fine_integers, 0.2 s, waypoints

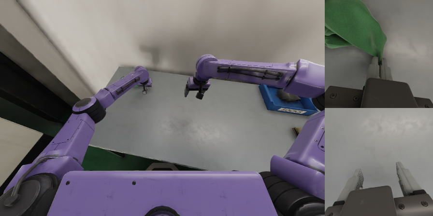R 516 -172 983, 17 0 -98, 1 -100 0, 70. L 709 119 830, 36 -3 -93, -9 -100 0, 5. Base. Head 0 57. Camera 121 0 1453, 54 0 -84, 0 -100 0
51561,-17185,98262,31272,163,2725,7011,70928,11881,83001,30684,-1363,5804,550,0,0,0,3,10002

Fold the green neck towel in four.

51487,-17170,98308,31267,162,2741,7011,70157,12177,86089,30712,-1330,5600,672,1,0,4,7,10003
